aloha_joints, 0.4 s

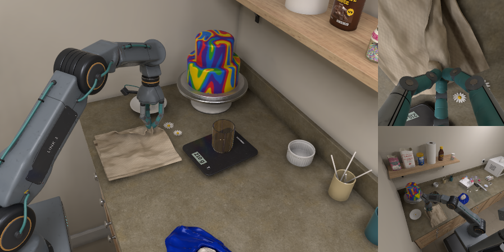R joints -38 51 62 -31 93 -19, 527 350 66, -12 -16 -98, 85 49 -18, 1, tips 0 -7 148, 9 5 149, -7 5 149. Torso joints 530. Camera 253 -604 844, 32 71 -62, 92 -40 1
[-0.666, 0.889, 1.085, -0.540, 1.622, -0.332, 0.01, 0.000, -0.007, 0.148, 0.009, 0.005, 0.149, -0.007, 0.005, 0.149, 0.530]

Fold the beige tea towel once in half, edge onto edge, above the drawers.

[-0.676, 1.044, 0.885, -0.569, 1.691, -0.353, 0.06, 0.000, 0.009, 0.139, -0.011, -0.006, 0.135, 0.012, -0.008, 0.135, 0.530]
